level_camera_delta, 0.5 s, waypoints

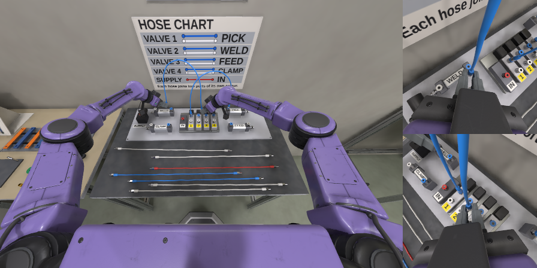R 13 555 564, -50 80 34, 57 0 82, 13. L -222 560 621, 43 79 43, 71 -1 -70, 13. Base. Head 0 54. Camera 684, 0 81 58, 100 0 0

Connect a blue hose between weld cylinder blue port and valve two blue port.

R479518513510509513487 L516519519512489490487 B500500500 E499500
